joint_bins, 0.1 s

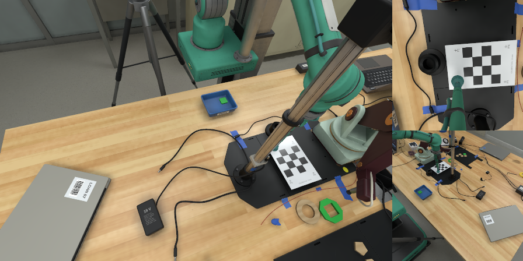R joints -91 32 15 74 -19 70 68, 46 627 28, 0 0 -100, -7 100 0, 0. Torso joints 530. Camera 422 807 594, -21 -49 -85, -95 32 5

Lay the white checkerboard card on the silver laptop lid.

128 116 130 138 128 128 135 0 128
